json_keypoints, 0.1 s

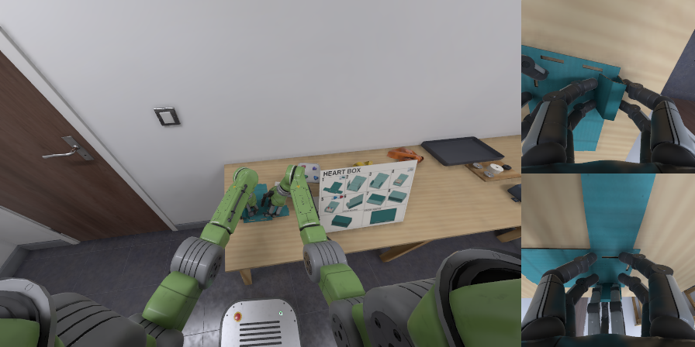R 523 -61 26, -5 41 -91, -99 -11 0, 30, tips 19 -23 146, 18 23 146, -18 23 147, -18 -23 147. L 511 45 24, -2 7 -100, -26 96 7, 32, tips 18 25 147, 18 -23 146, -18 -26 147, -18 23 147. Base. Head -3 49. Camera 109 -5 773, 65 -4 -76, -6 -100 0
{"right": {"points": [529.0, -110.3, 134.8, 547.7, -58.0, 25.5, 498.2, -63.5, 25.7], "thumb": [18.8, -22.8, 146.2], "index": [18.4, 23.0, 146.4], "middle": [-18.4, 22.8, 146.8], "ring": [-18.4, -23.0, 146.8]}, "left": {"points": [512.9, 36.2, 144.2, 503.9, 69.6, 26.4, 517.5, 20.0, 22.6], "thumb": [18.1, 24.7, 147.0], "index": [18.4, -22.8, 146.3], "middle": [-18.4, -25.9, 147.3], "ring": [-18.4, 23.0, 146.9]}, "base": [0.0, 0.0, 0.000], "head": [-0.059, 0.859]}

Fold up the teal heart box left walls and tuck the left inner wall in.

{"right": {"points": [527.7, -110.7, 128.4, 547.0, -57.9, 19.4, 496.2, -63.6, 19.6], "thumb": [18.8, -22.9, 147.0], "index": [18.4, 25.1, 148.3], "middle": [-18.4, 23.2, 146.9], "ring": [-18.4, -23.4, 146.9]}, "left": {"points": [513.5, 36.6, 142.8, 504.6, 68.2, 24.9, 517.4, 22.1, 21.4], "thumb": [18.2, 20.9, 146.2], "middle": [-18.4, -19.9, 146.3], "ring": [-18.4, 22.7, 146.8]}}
